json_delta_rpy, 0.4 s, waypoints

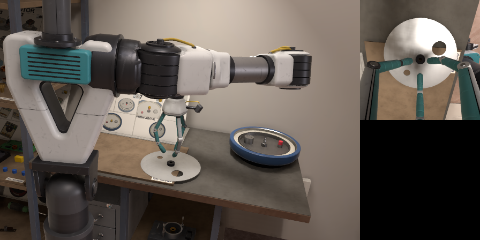R 377 -247 67, 0 -1 -100, -81 58 -1, 38, tips 0 -25 200, 22 12 199, -22 13 200. Base. Camera -708 -255 633, 92 -1 -38, 2 -100 8

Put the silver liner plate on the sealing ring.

{"arm": {"position": {"x": -1.5, "y": -0.8, "z": -45.0}, "rotation": {"roll": 0.4, "pitch": 0.2, "yaw": 0.1}, "thumb": {"thumb_x": 0.0, "thumb_y": -0.2, "thumb_z": 0.0}, "index": {"index_x": 0.4, "index_y": 0.1, "index_z": 0.1}, "middle": {"middle_x": -0.5, "middle_y": 0.2, "middle_z": -0.2}}, "base": {"forward": 0.0, "left": 0.1, "turn_left": 0.0}}
